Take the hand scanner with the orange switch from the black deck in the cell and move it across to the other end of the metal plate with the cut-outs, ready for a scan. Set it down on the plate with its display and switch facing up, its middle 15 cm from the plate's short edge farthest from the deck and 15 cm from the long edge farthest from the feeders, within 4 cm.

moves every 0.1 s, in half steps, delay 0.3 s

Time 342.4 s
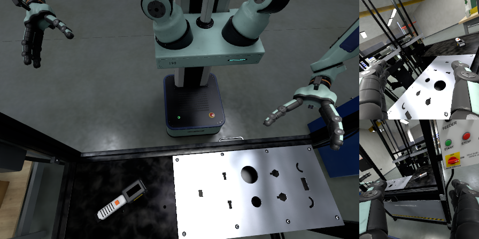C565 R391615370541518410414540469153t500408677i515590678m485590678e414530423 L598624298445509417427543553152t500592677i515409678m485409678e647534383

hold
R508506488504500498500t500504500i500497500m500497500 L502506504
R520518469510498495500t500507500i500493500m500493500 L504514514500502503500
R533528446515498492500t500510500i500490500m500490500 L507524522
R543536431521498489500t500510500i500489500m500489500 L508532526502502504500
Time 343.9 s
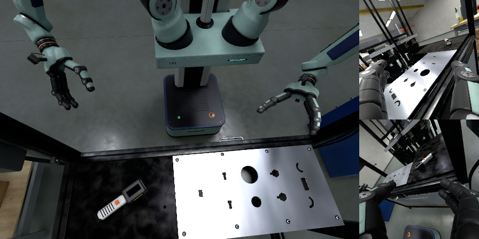C565 R419635329551546427424563486105t500434677i515561678m485561678e421527404 L605645321439505421427535558152t500592677i515409678m485409678e665555381

R562518422520500505500t500499500i500499500m500499500 L515532549502506504500
R561514423517500508500t500504499 L517528544502504504500
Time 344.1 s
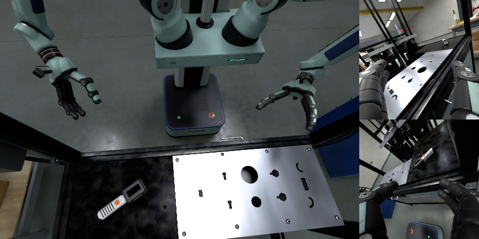C565 R426638320551552432423564491099t500438677i515559678m485559678e423526400 L607649327438504421427533559152t500592677i515409678m485409678e670560383

R560512427518502510500t500500499 L516524539502504504500
R560512433518504510500 L513520533500504503500
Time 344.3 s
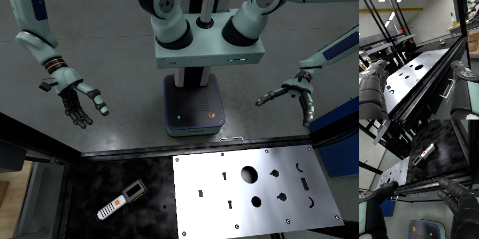C565 R431640313551557435423563495094t500439677i515555678m485555678e424526398 L608652331437504422427532561152t500592677i515409678m485409678e672562384

R556510438515504511500 L510516528500502503500
R551506443512504511500 L507512522500502503500
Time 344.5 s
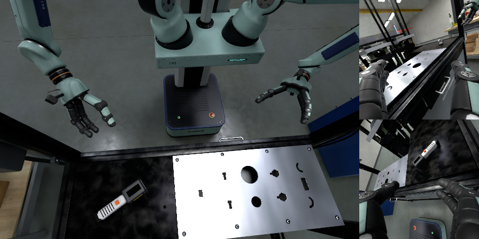C565 R437641305549562439421561499095t500440677i515556678m485556678e426526394 L610655335436503423427530562152t500592677i515409678m485409678e675565386

R547504448511506512500 L505508515
R544504451511508512500
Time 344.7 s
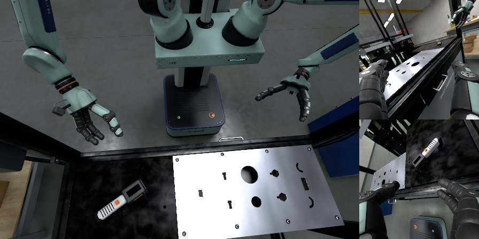C565 R445643297546569443419558504095t500440676i515557678m485557678e431526388 L611657339435503424428529563152t500592677i515409678m485409678e678569389

R541506454508508512500 L501500501
R537504458508508512500
